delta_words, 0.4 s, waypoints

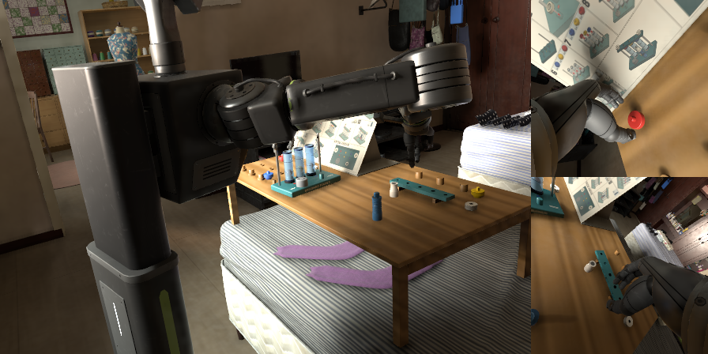R 335 344 1059, 0 100 0, 42 0 91, 28, tips 12 19 105, 20 60 105, 5 60 106, -8 34 55, -18 33 50. L 21 427 1625, -9 98 15, -87 0 -49, 49, tips 13 -8 105, 20 -70 105, 5 -70 105, -8 -34 56, -18 -33 50. Base. Camera 698, -3 31 95, 99 10 0

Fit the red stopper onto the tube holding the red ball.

R right 9 down 1 near 11 cw 1 close 1t500500500i500500500m500500500r500500500l500500499 L left 1 away 1 tipnear 1 cw 1 tipright 1 open 1t500501500i500499500m500501500r500500500l500500500 B500500500
